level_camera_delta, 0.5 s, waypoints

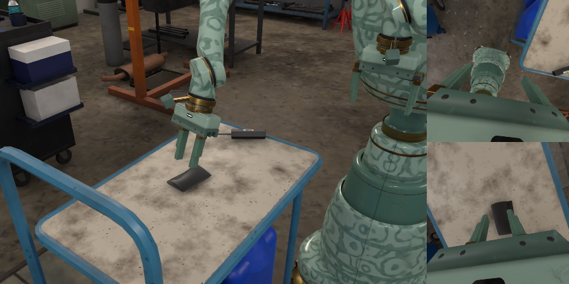R -65 515 797, -25 94 -25, -71 0 71, 40. L 376 384 825, 0 100 0, -81 0 58, 110. Camera 1353, 0 51 86, 100 0 0

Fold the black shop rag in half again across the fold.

R499528478508500499460 L500500500
